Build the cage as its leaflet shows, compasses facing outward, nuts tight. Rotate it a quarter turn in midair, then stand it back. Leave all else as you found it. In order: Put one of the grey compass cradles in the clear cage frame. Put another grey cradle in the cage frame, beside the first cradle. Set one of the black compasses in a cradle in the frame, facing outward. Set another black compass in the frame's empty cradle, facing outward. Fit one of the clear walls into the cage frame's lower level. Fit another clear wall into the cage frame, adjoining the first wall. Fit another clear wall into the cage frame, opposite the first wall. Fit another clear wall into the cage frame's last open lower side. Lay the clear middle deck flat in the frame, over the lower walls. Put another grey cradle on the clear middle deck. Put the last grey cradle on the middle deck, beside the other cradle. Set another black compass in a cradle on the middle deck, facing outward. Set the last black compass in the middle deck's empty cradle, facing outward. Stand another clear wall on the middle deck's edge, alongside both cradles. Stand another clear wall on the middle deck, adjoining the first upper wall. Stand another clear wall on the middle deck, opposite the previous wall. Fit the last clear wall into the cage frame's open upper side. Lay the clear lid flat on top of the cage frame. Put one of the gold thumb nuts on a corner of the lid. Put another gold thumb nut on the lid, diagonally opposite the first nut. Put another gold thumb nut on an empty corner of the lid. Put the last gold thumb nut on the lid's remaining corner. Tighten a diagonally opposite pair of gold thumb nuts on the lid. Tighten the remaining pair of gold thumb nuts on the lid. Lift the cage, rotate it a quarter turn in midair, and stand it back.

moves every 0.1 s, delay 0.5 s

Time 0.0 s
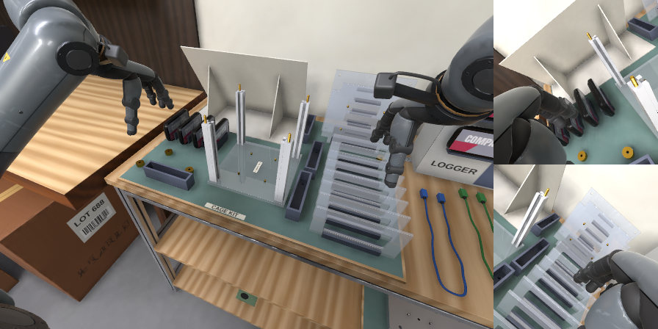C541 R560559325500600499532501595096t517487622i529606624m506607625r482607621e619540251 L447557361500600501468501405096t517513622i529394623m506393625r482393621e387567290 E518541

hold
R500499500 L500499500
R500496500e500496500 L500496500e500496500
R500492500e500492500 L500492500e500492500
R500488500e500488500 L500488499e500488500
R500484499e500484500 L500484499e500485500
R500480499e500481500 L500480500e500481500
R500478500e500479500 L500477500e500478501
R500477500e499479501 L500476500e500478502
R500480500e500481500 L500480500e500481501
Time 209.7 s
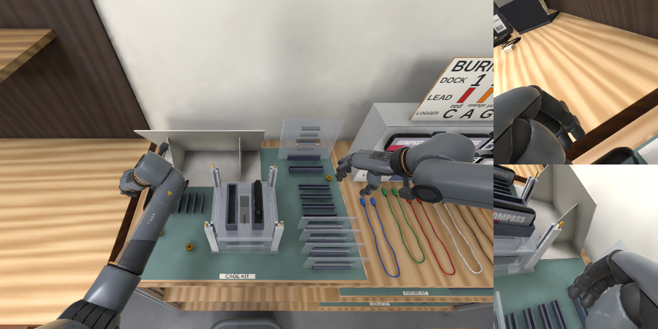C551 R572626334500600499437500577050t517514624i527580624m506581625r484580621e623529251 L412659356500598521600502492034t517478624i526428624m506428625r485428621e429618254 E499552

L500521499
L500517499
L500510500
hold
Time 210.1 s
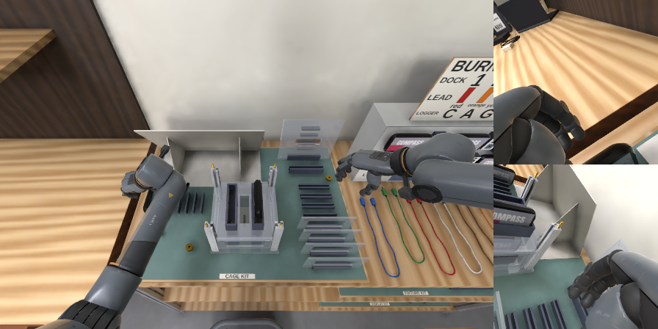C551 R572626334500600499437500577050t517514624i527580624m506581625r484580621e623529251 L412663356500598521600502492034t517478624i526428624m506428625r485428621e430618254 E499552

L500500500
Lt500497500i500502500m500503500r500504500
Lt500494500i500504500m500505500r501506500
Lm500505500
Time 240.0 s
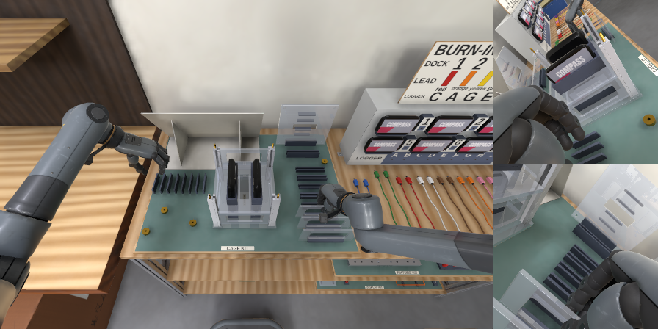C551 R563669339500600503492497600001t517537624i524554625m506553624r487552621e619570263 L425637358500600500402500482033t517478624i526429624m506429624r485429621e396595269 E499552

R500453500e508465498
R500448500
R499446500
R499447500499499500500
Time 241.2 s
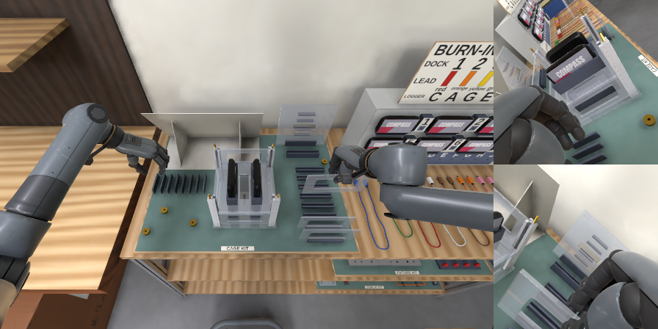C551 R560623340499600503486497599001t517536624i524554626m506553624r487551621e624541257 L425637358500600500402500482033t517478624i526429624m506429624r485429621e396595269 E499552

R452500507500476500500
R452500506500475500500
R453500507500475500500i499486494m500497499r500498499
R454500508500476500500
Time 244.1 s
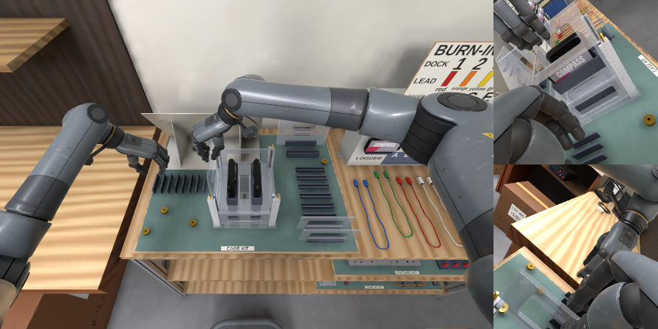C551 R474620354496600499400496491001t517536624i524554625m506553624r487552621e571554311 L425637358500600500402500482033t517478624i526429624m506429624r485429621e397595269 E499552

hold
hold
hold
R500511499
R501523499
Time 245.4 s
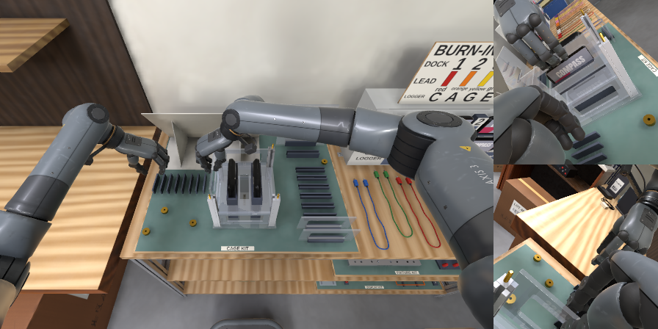C551 R474635354496600498400496491001t517537624i524554625m506553624r487552621e568562310 L425638358500600500402500482033t517478624i526429624m506429624r485429621e396595269 E499552

hold
hold
Rt502511496i499493497m500499499r500499500
Rt500501500i500501500m500500501r500500501
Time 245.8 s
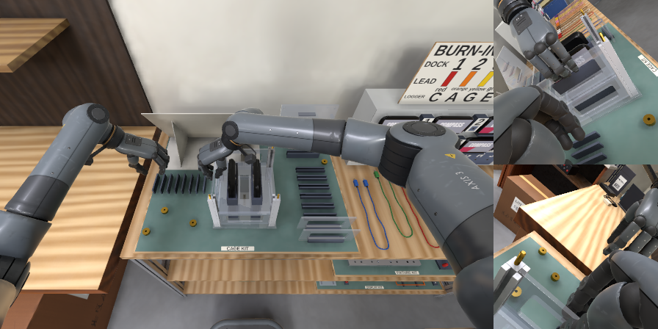C551 R475643354496600499400496491001t517536624i524554625m506553625r487552620e567566309 L426638358500600500402500482033t517478624i526429624m506429624r485429621e397595269 E499552

Rt500499500m500501500r500501500
Rt500498500i500501500m500502500r500502499
Rt500498500i500502500m500503500r500503500
Rt500498500i500503500m500503500r500503500
Rt500493500i501510500m500508500r499509500
Rt500495500i501508500r499509500
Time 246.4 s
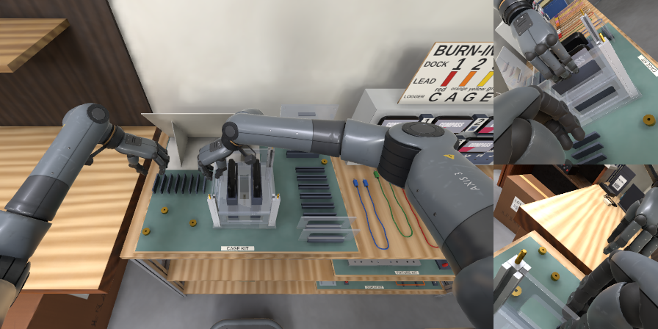C551 R474643354496600499400496491003t517535624i524555625m506554625r487552621e566567310 L425638358500600500402500482033t517478624i526429624m506429624r485429621e397595269 E499552

Rt500498500
Ri500501500m500502500
hold
Ri500499499r500501500
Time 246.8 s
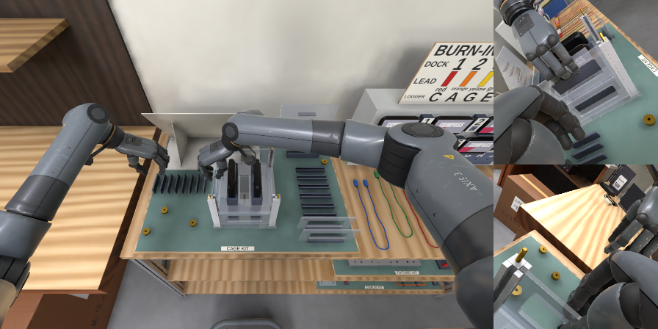C551 R475644354496600499400496491008t517533624i524558625m506557625r487555621e567567309 L426638358500600500402500482033t517478624i526429624m506429624r485429621e397595269 E499552

hold
hold
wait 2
R500494500
R500484500
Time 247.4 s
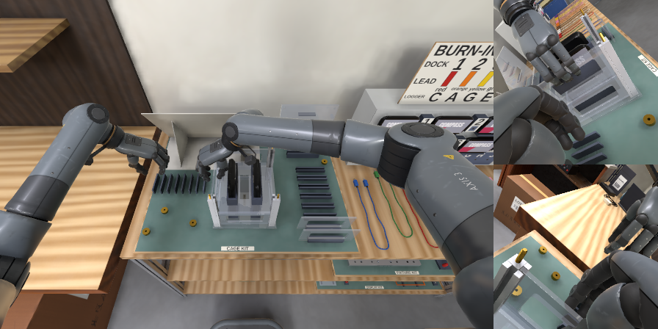C551 R474644354496600499400496491018t517529624i525564625m506564625r486564621e566567309 L425638358500600500402500482033t517478624i526429624m506429624r485429621e397595269 E499552

R506474499500503500500
R515469496500508500500e526476500
R529474492500514500500
R542485489500520499500
R549496486499524500500
R550502485499525500500
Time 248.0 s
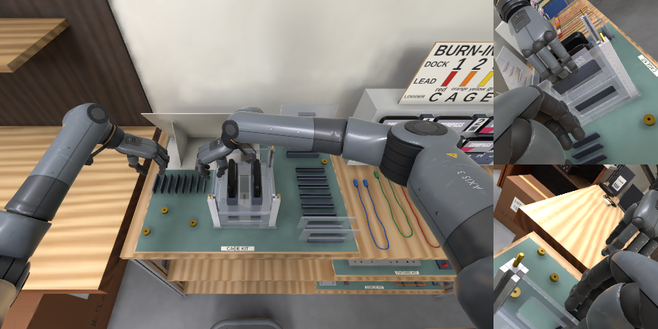C551 R474640354496600499400496491018t517529624i525564624m506564625r486565621e567565310 L426638358500600500402500482033t517478624i526429624m506429624r485429621e397595269 E499552

R550505485499526500500
R550505486499526500500
R550505486500526500500
R551505486500526500500
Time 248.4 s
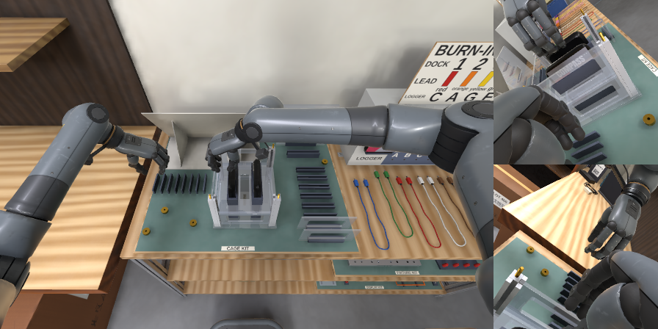C551 R486630351497600500401497512018t517529624i525564624m506564625r486565621e584554307 L426637358500600500402500482033t517478624i526429624m506429624r485429621e397595269 E499552

R551505486499526500500
R552506486499526499500
R552506487500526499500
R551506487500526499500
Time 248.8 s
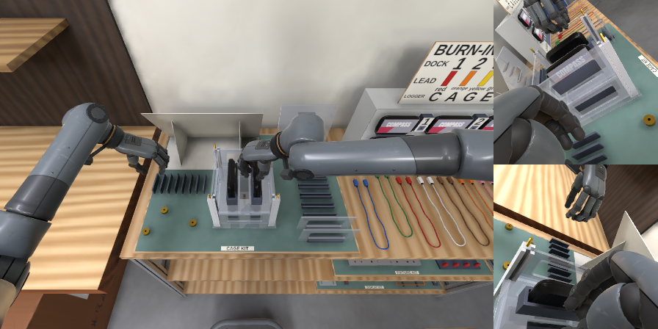C551 R508631345497600501413497549018t517529624i525564624m506564625r486565621e604553292 L425637358500600500402500482033t517478624i526429624m506429624r485429621e396595269 E499552

R550507487500526499500e513485468
R550509487500525499500e510485470
R546516488499523500500e507492476
R537526490499519500500
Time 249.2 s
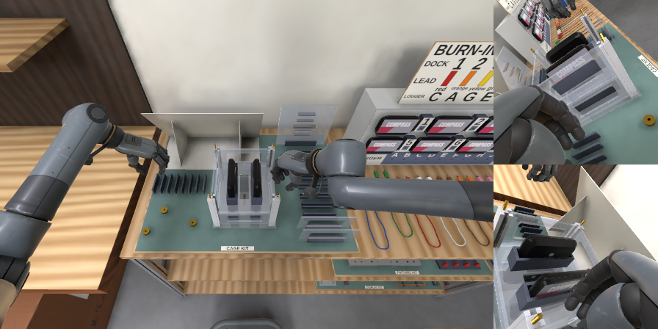C551 R529632338497600501438497578018t517529624i525564624m506564625r486565621e618555273 L425637358500600500402500482033t517478624i526429624m506429624r485429621e396595269 E499552

R526535494500513499500
R513541497500507499500
R503539499
R500530500
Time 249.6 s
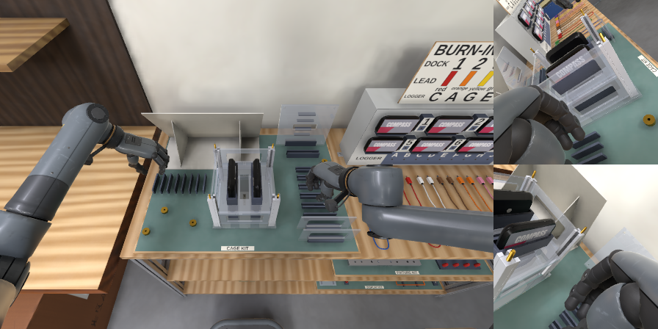C551 R551634332499600503472497596018t517529624i525564624m506564625r486565621e624550257 L425637358500600500402500482033t517478624i526429624m506429624r485429621e396595269 E499552

R500518500
R500507499
hold
R500500500
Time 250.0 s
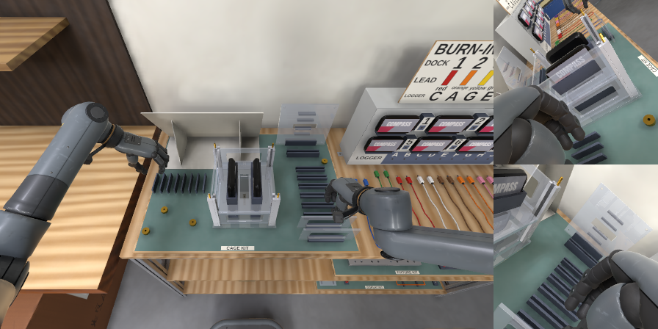C551 R563648329500600503492497600018t517529624i525564624m506564625r486565621e625555253 L425637358500600500402500482033t517478624i526429624m506429624r485429621e396595269 E499552

hold
R500504501
R501510501500500501500
R501516500
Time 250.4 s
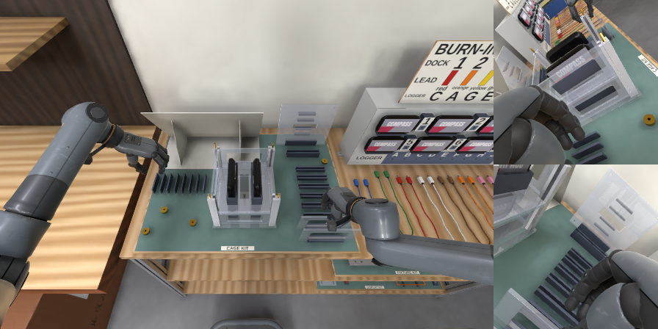C551 R563657328500600502493498600018t517529624i525564624m506564625r486565621e624562254 L425637358500600500402500482033t517478624i526429624m506429624r485429621e396595269 E499552

R501518500
R501518500e496511502
R500516500e496510502
R499511500e497508501
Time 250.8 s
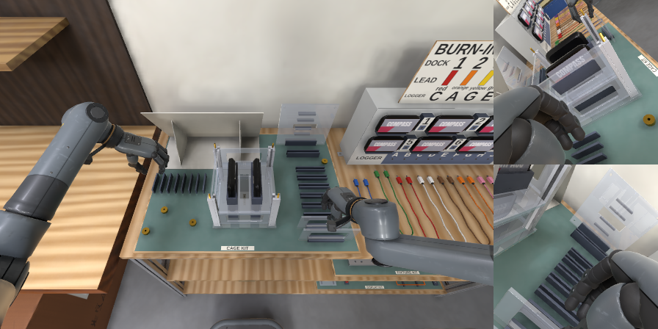C551 R563658329500600502492498600018t517529624i525564624m506564625r486565621e623563254 L425637358500600500402500482033t517478624i526429624m506429624r485429621e396595269 E499552

hold
hold
hold
Rt500507499i500496500m500495500r500496500
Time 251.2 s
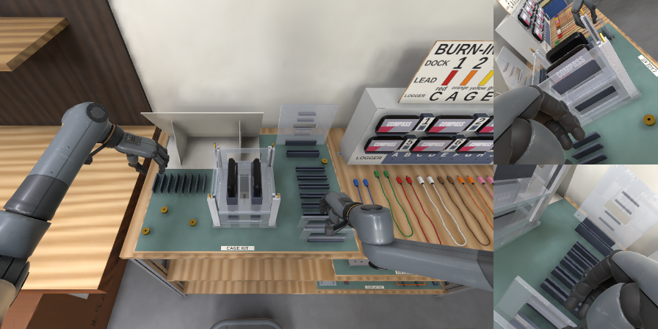C551 R563665329499600502493498600018t517529624i525564624m506564625r486565621e622568254 L425637358500600500402500482033t517478624i526429624m506429624r485429621e396595269 E499552

hold
Ri500496500m500494500r500496500
R500500500t500504500i500495500m500494500r500496500
Rm500494500r500496500
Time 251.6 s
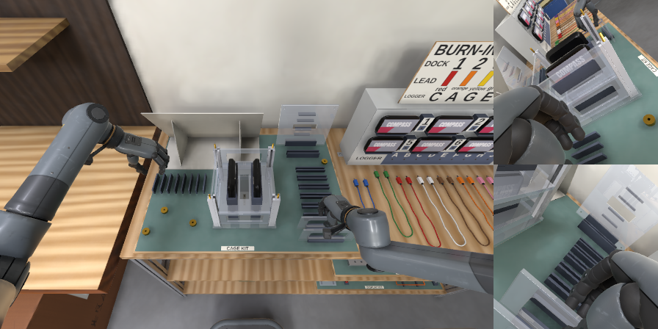C551 R563668329499600502492498600018t517529624i525564624m506564625r486565621e621570255 L426637358500600500402500482033t517478624i526429624m506429624r485429621e397595269 E499552

Rt500503500i500495500m500494499r500496500
Rt500501500i500499500m500499499r500495500
Rt500508497i500497498m500498498r501493500
Rt501516494i499493497m500496498
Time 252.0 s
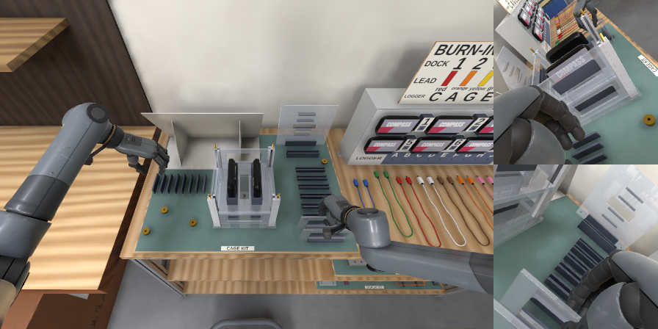C551 R563668329499600502492498600006t517536623i525560625m506558625r486560621e621570255 L425637358500600500402500482033t517478624i526429624m506429624r485429621e396595269 E499552

Rt502520492i499490496m500494497r500497499
Rr500496498
Rm500494497
Rr500497499
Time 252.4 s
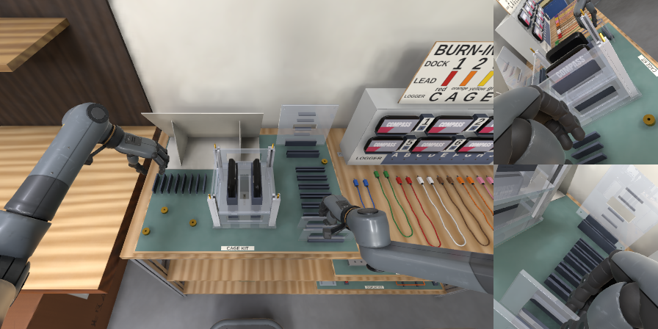C551 R563668329499600502492497600003t517536624i524556625m506555625r487554621e621570255 L425637358500600500402500482033t517478624i526429624m506429624r485429621e397595269 E499552

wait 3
R500489500
R500477500
R500465501
R500456500
R500451500500499500500
R498450501500498500500
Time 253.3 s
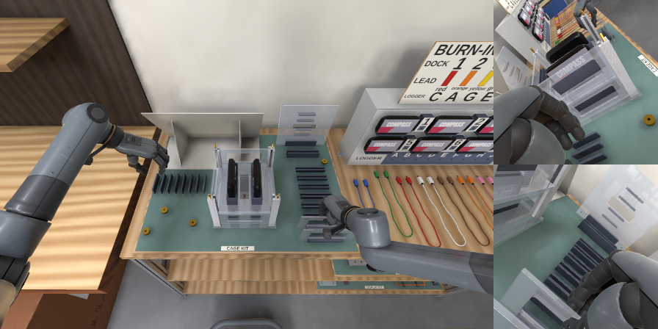C551 R563668329499600502492498600001t517538623i524556624m506555625r487553621e621570255 L425637358500600500402500482033t517478624i526429624m506429624r485429621e396595269 E499552

R494449504500493500500i499490496r500496498
R489453506500488500500
R483460509500482500500
R480469511500479499500
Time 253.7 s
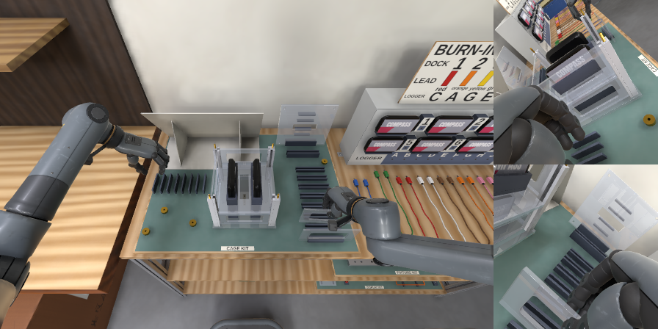C551 R563654329499600503493497600001t517538623i524556624m506554625r487552621e624560253 L425637358500600500402500482033t517478624i526429624m506429624r485429621e396595269 E499552

R479477513500477499500
R478483513500476500500
R478485513500477500500e495495519
R479486513500477500500
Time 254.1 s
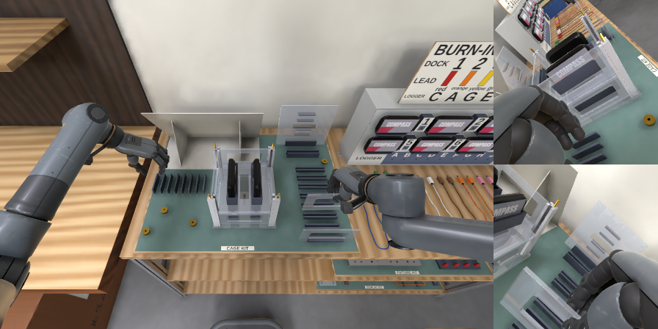C551 R561633331499600503483497598001t517538623i524556624m506554624r487552621e625545252 L425637358500600500402500482033t517478624i526429624m506429624r485429621e396595269 E499552

R479486512500477500500
R479486512499477500500
R479485512499477500500
R479485512500476500500
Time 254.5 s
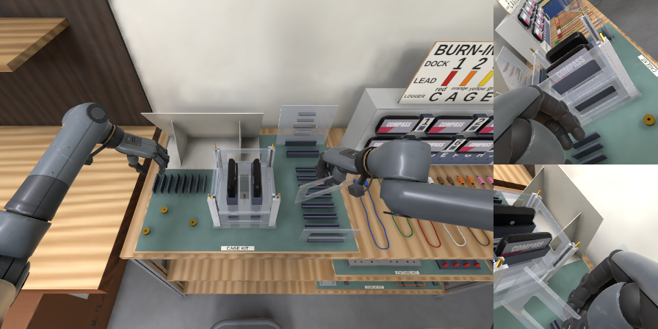C551 R551622336498600502450497587001t517538623i524556624m506554624r487552621e624541256 L426637358500600500402500482033t517478624i526429624m506429624r485429621e396595269 E499552

R479486511500476500500
R479486511500477500500
R479486511500477500500
R479487511499477500500
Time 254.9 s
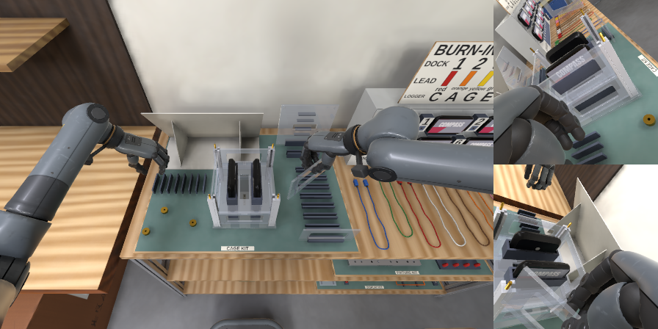C551 R542617342497600501424497565001t517538623i524556624m506554624r487552621e621539266 L425637358500600500402500482033t517478624i526429624m506429624r485429621e396595269 E499552

R478490512499476500500
R479497511500477500500
R484512509500483500500
R490524506500489500500e483514516
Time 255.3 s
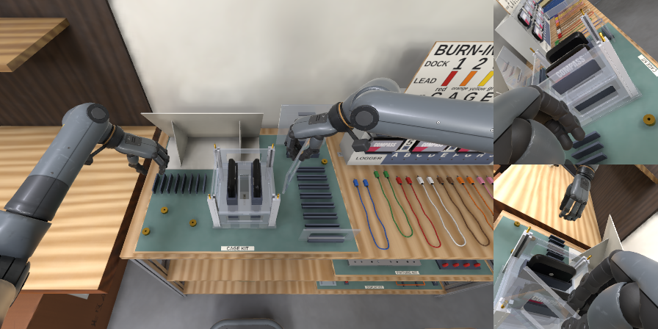C551 R533610347497600500406497534001t517538623i524556624m506554624r487551621e616540278 L425637358500600500402500482033t517478624i526429624m506429624r485429621e396595269 E499552

R496527502e491511508
R500521500e496508503
R501511499
R500503499501500500500
